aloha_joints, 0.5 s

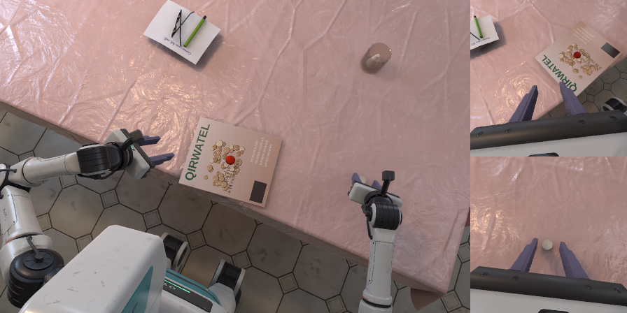R joints 38 50 -32 87 -130 71 15, 609 -388 35, 50 3 -87, 6 -100 0, 54. L joints 35 55 -29 137 -120 93 33, 426 206 140, 45 -21 -87, -43 -90 0, 54. Torso joints 306. Camera 289 -87 1081, 21 10 -97, 41 -91 0
[0.611, 0.965, -0.506, 2.397, -2.098, 1.623, 0.576, 0.42, 0.661, 0.865, -0.553, 1.521, -2.266, 1.247, 0.265, 0.42, 0.306]

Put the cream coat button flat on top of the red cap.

[0.311, 1.322, -0.176, 2.448, -1.857, 1.386, 0.488, 0.42, 0.662, 0.865, -0.552, 1.522, -2.267, 1.249, 0.267, 0.42, 0.305]
